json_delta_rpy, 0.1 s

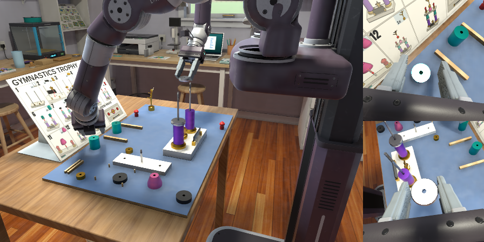R 361 -160 224, 10 69 -71, 99 -14 1, 47. L 602 119 78, 40 -58 -71, -83 -56 0, 54. Base. Camera 41 790 471, 30 -86 -40, -94 -33 0

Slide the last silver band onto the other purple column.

{"right": {"position": {"x": -8.3, "y": 11.9, "z": 10.6}, "rotation": {"roll": 0.0, "pitch": 0.0, "yaw": 1.9}, "grip": 0.39}}
